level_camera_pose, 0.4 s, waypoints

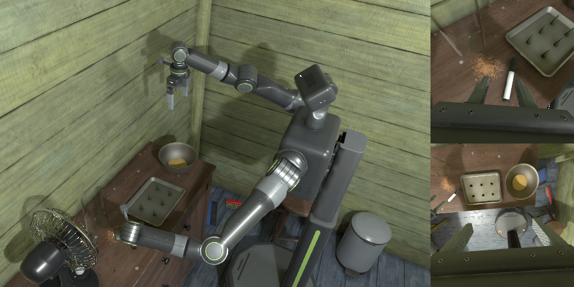R -81 779 1240, 0 100 0, 41 0 91, 110. L -241 1183 882, -22 76 61, 94 -1 35, 48. Camera 1287, 6 62 78, 100 -9 0
R480695560500600500541500591110 L440796470478576561594499535048

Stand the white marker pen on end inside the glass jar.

L446804466486575565598500521048
